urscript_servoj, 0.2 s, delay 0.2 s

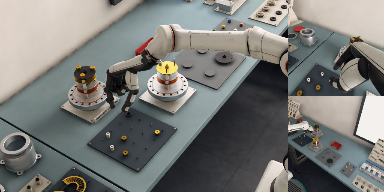R joints 3 6 99 22 50 -28, 670 109 106, -2 42 -91, 100 3 -1, 12, tips 21 43 176, 22 90 178, 9 62 106, -14 57 94, -30 56 85. Torso joints 335. Base. Camera 3 968 1079, 41 -63 -66, -86 -51 -5
servoj([0.0496, 0.1083, 1.7287, 0.3798, 0.8656, -0.4929])
rq_move(233)
set_thumb([0.021, 0.043, 0.176])
set_index([0.022, 0.090, 0.178])
set_middle([0.009, 0.062, 0.106])
set_ring([-0.014, 0.057, 0.094])
set_little([-0.030, 0.056, 0.085])
set_torso([0.335])
set_base([0.000, 0.000, 0.0000])

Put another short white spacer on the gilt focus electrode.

servoj([-0.1213, 0.0966, 1.8741, 0.2232, 0.5124, 0.0477])
rq_move(234)
set_little([-0.030, 0.056, 0.084])
set_base([0.000, 0.000, 0.0001])
